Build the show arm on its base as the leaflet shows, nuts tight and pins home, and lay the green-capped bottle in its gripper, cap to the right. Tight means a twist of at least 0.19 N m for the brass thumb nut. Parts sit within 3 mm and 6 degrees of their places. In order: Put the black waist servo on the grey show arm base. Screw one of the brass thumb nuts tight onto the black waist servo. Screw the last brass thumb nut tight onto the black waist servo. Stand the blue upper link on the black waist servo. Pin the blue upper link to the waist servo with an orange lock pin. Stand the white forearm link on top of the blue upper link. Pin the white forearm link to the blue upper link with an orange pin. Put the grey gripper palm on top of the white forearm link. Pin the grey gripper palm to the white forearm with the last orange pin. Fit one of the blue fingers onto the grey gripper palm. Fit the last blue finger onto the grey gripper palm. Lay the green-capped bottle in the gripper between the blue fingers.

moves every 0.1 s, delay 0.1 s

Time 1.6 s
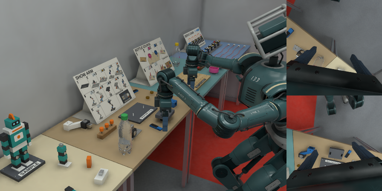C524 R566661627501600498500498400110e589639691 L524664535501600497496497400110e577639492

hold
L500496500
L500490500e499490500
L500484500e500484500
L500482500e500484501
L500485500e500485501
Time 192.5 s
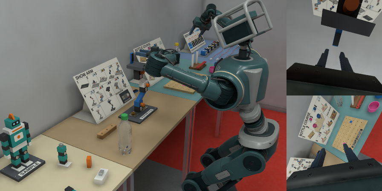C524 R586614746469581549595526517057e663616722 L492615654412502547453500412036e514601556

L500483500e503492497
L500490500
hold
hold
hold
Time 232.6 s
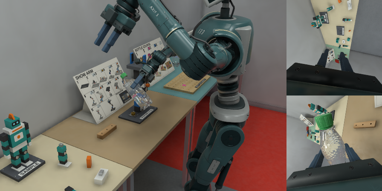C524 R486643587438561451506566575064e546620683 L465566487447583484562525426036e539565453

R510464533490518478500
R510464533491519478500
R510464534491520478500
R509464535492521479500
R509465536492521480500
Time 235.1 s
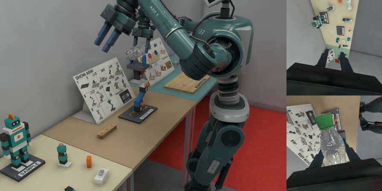C524 R497619659489597479588500452064e564592705 L465566487447583484562525426036e539565453

hold
R501504501499500500500
R501510502499500499500
R501513502
R501513501499500500500
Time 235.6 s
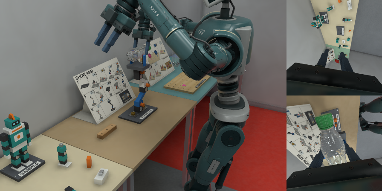C524 R497622659490597479588499452064e564593705 L465565487447583484562525426036e539565453

R501513500
R501512500
R500509501
R500507500
R500503500
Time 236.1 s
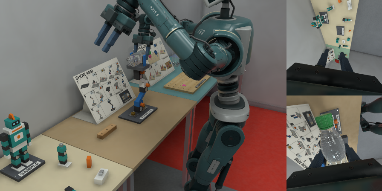C524 R497629660490597478588499452064e566595706 L465565487447583484562525426036e539565453

R500501500
hold
hold
hold
hold
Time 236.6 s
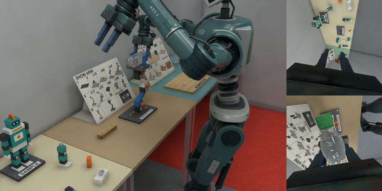C524 R497630660490597478588499452064e567596706 L465565487447583484562525426036e539565453

hold
R500500500500500500520
hold
hold
hold
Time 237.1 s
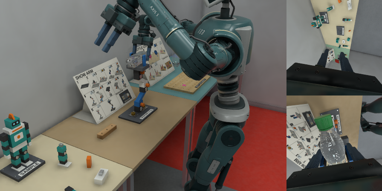C524 R497630660490597478588499452082e567596706 L465565487447583484562525426036e539565453

hold
hold
hold
hold
R502490502
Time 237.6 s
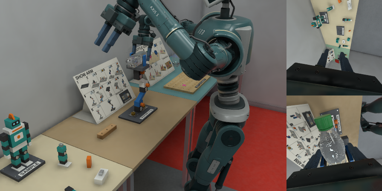C524 R497630660490597478588499452084e567596706 L465566487447583484562525426036e539565453

R503479504
R504468505
R504462506500500500526
R503456505
R501454503e489482498
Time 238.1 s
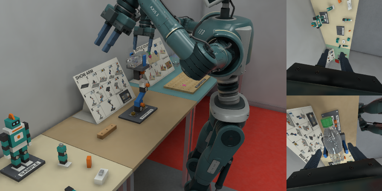C524 R499615662489597478588499452089e566592706 L465565487447583484562525426036e539565453

R500458501e488479497
R500464500e492480498
R500475500e495483499
R500484500e498488500
R500492500e498495500
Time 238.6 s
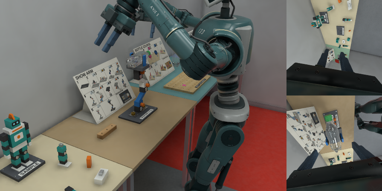C524 R499596663490597478588499452110e561581705 L465566487447583484562525426036e539565453

Re499498500
hold
hold
hold
hold
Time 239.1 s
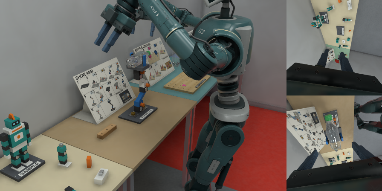C524 R499595663490597478588499452110e561581705 L465565487447583484562525426036e539565453

hold
hold
hold
hold
hold
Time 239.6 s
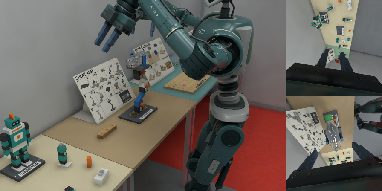C524 R499595663490597478588499452110e561581705 L465565487447583484562525426036e539565453

done
